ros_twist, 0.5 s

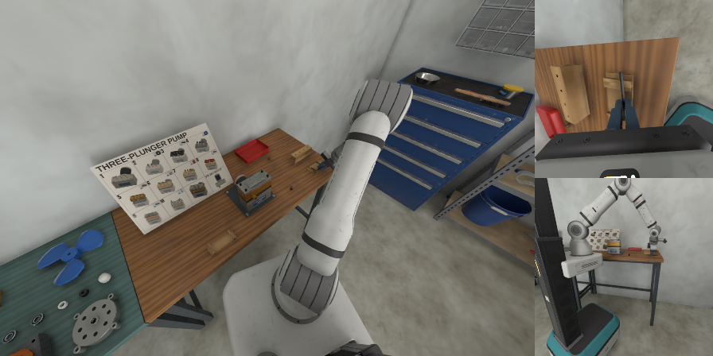R 515 -365 823, 43 20 -88, -80 -38 -47, 5. Base. Head -20 49. Camera -3 123 1484, 62 -23 -75, -35 -94 0

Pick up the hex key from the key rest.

twist: {linear: {x: -0.001, y: 0.005, z: 0.042}, angular: {x: -0.01, y: 0.03, z: 0.01}}
gripper: {position: 0.000}
cmd_vel: {linear: {x: 0.000, y: 0.000}, angular: {z: 0.000}}
head: {pan: 0.00, tilt: 0.00}
